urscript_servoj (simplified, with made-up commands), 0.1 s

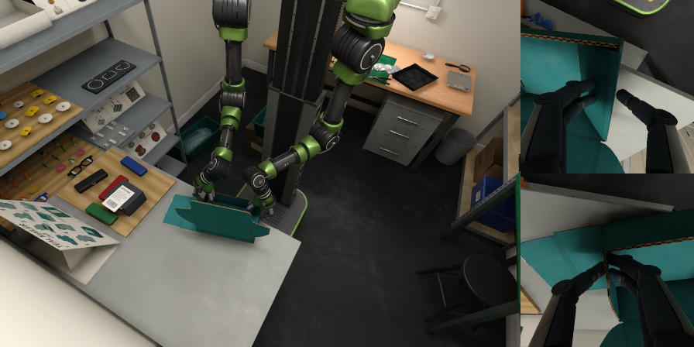R joints -22 -4 87 -42 -81 -70, 464 -148 855, 21 5 -98, -23 97 0, 0, tips 0 -7 145, 12 7 146, -12 6 146. L joints -28 -5 92 -27 -103 -44, 410 96 868, 19 -12 -97, -28 95 -17, 29, tips 0 22 144, 12 -25 146, -12 -23 146. Torso joints 787. Base. Camera 959 331 1979, -55 -24 -80, -48 88 6
right: servoj([-0.3895, -0.0724, 1.5214, -0.7327, -1.4187, -1.2238])
right: rq_move(255)
right: set_thumb([0.000, -0.007, 0.145])
right: set_index([0.012, 0.007, 0.146])
right: set_middle([-0.012, 0.006, 0.146])
left: servoj([-0.4925, -0.0819, 1.6050, -0.4680, -1.8013, -0.7713])
left: rq_move(197)
left: set_thumb([0.000, 0.022, 0.144])
left: set_index([0.012, -0.025, 0.146])
left: set_middle([-0.012, -0.023, 0.146])
set_torso([0.787])
set_base([0.000, 0.000, 0.0000])

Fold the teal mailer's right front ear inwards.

right: servoj([-0.3901, -0.0712, 1.5163, -0.7337, -1.4189, -1.2203])
right: set_thumb([0.000, 0.015, 0.132])
right: set_index([0.012, -0.016, 0.133])
right: set_middle([-0.012, -0.011, 0.137])
left: servoj([-0.5043, -0.0641, 1.5304, -0.4761, -1.7673, -0.7387])
left: rq_move(200)
left: set_thumb([0.000, 0.021, 0.144])
left: set_index([0.012, -0.023, 0.146])
